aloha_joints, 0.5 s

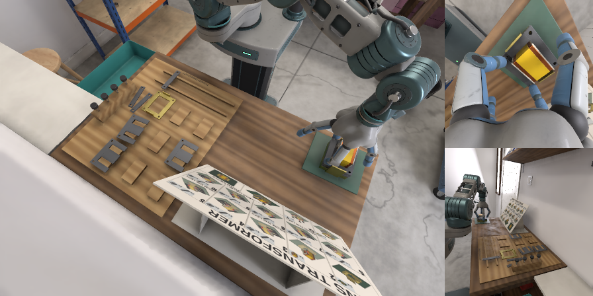R joints 4 -78 55 56 0 69 71, 371 481 72, 0 0 -100, 100 4 0, 72, tips 0 -45 157, 97 0 156, 0 46 158, -98 0 156. Torso joints 590. Base. Camera 758 335 617, -37 -21 -91, -51 86 1
[0.078, -1.365, 0.956, 0.986, 0.005, 1.202, 1.239, 0.45, 0.000, -0.045, 0.157, 0.097, 0.000, 0.156, 0.000, 0.046, 0.158, -0.098, 0.000, 0.156, 0.590, 0.000, 0.000, 0.000]

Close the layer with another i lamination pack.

[0.073, -1.364, 0.969, 0.986, 0.006, 1.185, 1.244, 0.36, 0.000, -0.034, 0.155, 0.097, 0.000, 0.156, 0.000, 0.029, 0.153, -0.098, 0.000, 0.156, 0.590, 0.000, 0.000, 0.000]
